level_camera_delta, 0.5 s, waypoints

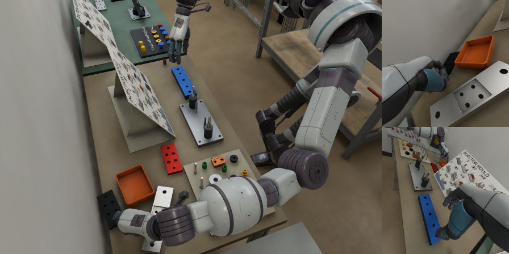R -46 745 1073, -1 100 0, -43 0 -90, 71, tips 21 12 153, 34 103 155, 9 104 155. L -169 874 311, -12 99 3, 96 12 -24, 0, tips 44 -96 117, 39 -137 149, 8 -50 80. Base. Camera 885, 0 76 65, 100 0 0

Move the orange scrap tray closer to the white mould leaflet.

R499499499501499500501t500500500i500500500m500500500 L535510515499492496500t500500500i498511503m500500500 B500500500
